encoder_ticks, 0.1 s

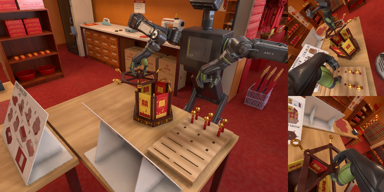R joints 116 28 -107 106 78 -98 118, 494 -140 223, 0 0 -100, 71 -70 1, 29, tips 15 25 124, 25 68 125, 6 69 125, -10 43 56, -22 42 51. L joints 109 72 -92 119 110 -65 -13, 400 217 237, 0 1 -100, -49 87 1, 24, tips 15 -27 124, 24 -67 125, 6 -66 126, -10 -40 66, -22 -39 60. Torso joints 409. Base. Camera 1169 531 626, -63 -59 -50, -68 73 0
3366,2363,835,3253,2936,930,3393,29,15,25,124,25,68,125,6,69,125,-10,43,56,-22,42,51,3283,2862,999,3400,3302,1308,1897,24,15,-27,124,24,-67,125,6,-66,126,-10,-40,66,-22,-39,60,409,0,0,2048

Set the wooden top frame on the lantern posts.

3371,2250,844,3210,2994,903,3481,14,19,61,109,22,49,119,5,50,118,-10,44,55,-21,41,52,3284,2862,1000,3400,3303,1307,1898,24,15,-27,124,24,-67,125,6,-66,126,-10,-40,65,-21,-39,60,408,0,0,2048
